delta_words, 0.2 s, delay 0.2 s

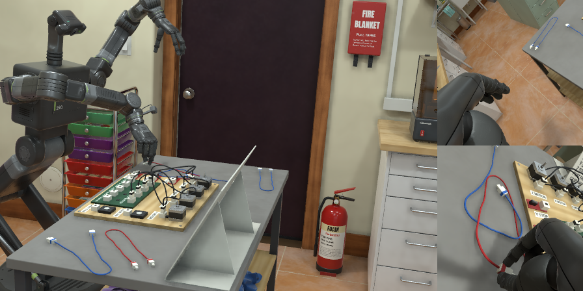R -230 603 2068, -1 100 -1, 69 0 -72, 1, tips 15 36 125, 16 58 126, 6 44 68, -10 41 60, -21 40 54. L -202 237 2459, 0 100 0, -88 0 48, 96, tips 15 12 123, 21 -106 124, 4 -106 125, -13 -107 122, -28 -104 102. Base. Camera 1498, 1 25 97, 100 -5 0

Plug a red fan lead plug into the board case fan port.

R right 11 down 7 away 21 ccw 35 close 1t501508498i501492498m500500498r500500500l500500500 L right 0 B500500500
